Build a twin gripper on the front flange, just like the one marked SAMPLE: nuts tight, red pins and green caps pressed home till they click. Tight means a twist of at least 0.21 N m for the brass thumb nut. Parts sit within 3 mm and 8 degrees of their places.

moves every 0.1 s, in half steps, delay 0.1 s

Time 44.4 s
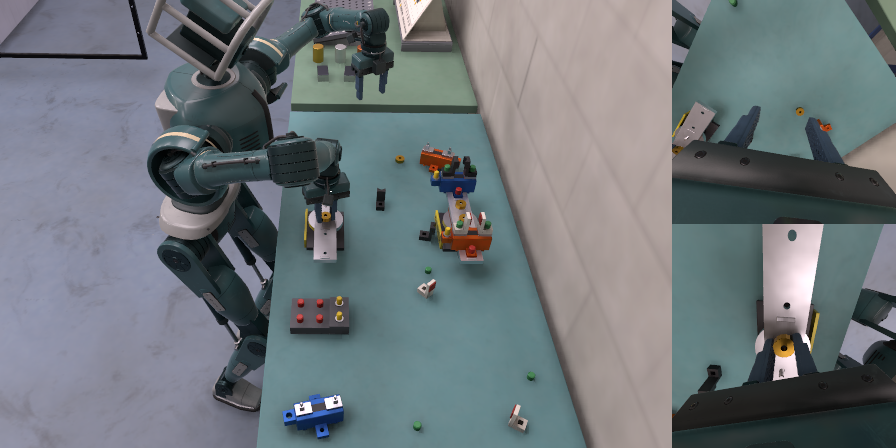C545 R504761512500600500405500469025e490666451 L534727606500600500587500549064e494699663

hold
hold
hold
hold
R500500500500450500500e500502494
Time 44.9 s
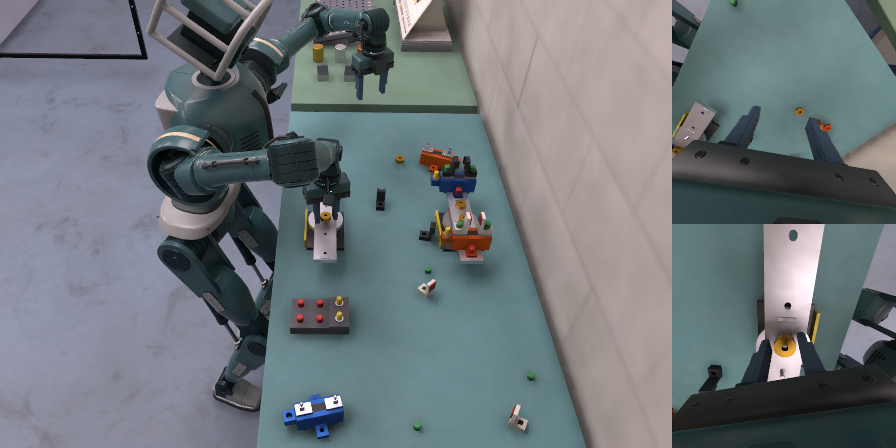C545 R504761512500600500405500469036e490666451 L534727606500600500587500549064e494699663

R500500500500400500500
R500500500500382500500
R500500500500382500500
R500500500502382500500e502516488
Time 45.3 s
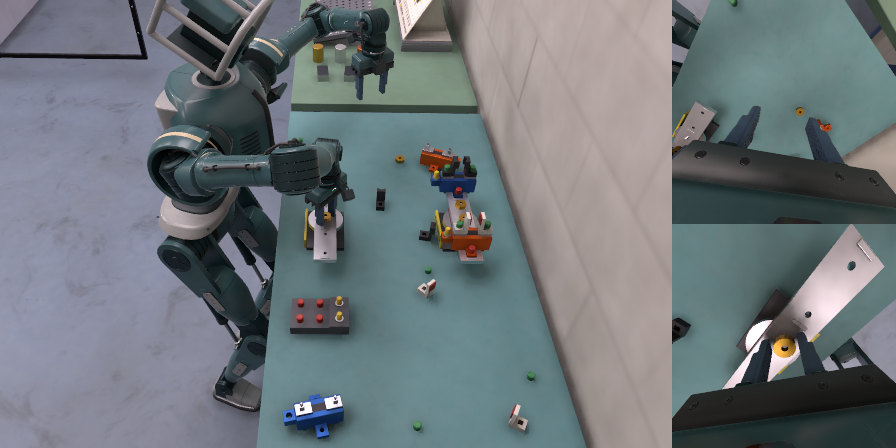C545 R504761512500600500448500414036e491669449 L534727606500600500587500549064e494699663

R500500500502384500500
R500502500500382500500
R500502500500384500500
R500500500502384500500e500512494
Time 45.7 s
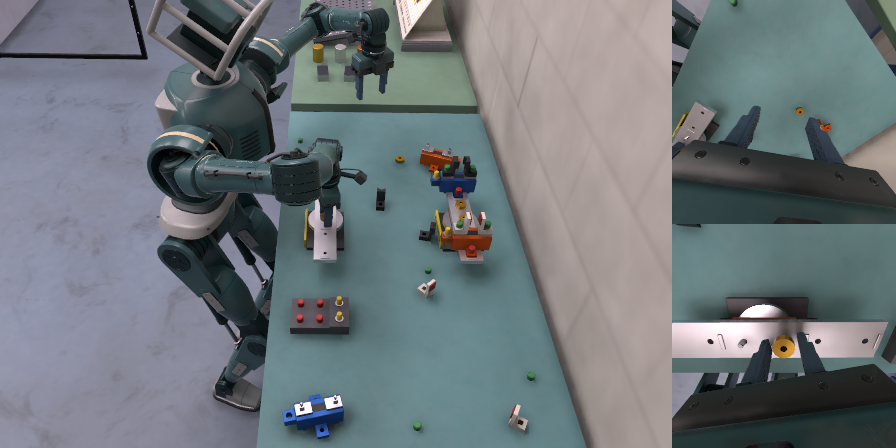C545 R504762512500600500534500406036e492673447 L534727606500600500587500549064e494699663

R500500500502382500500
R500500500500382498500
R500500500500382498500
R500500500500382500500e500508494
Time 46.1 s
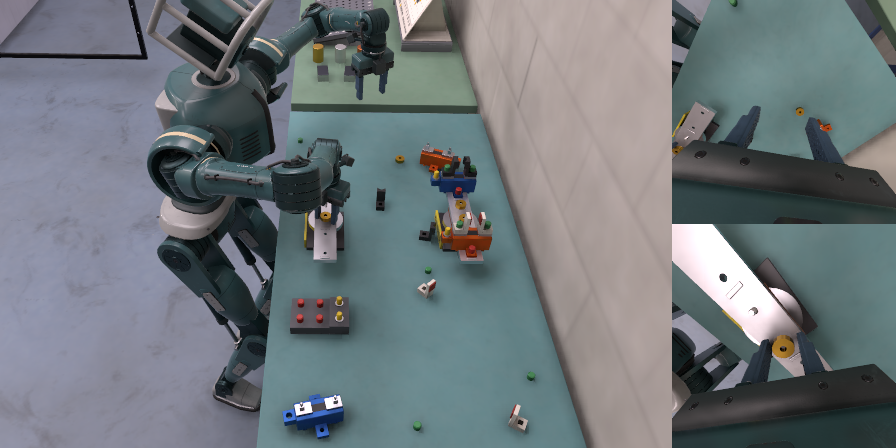C545 R504761512501600500595499468036e492676445 L534727606500600500587500549064e494699663

R500500500502382500500
R500500500500382500500
R498500500500382500500e502508498
R500500500500384500500
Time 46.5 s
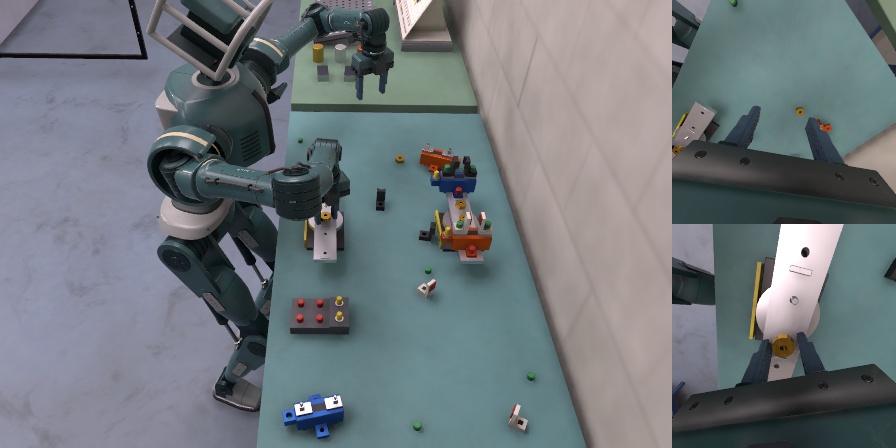C545 R504761512501600500577499564036e492679444 L534727606500600500587500549064e494699663

R500500500500384500500
R500500500500384500500e500510496
R500500500500382500500
R500500500500384500500e500504496
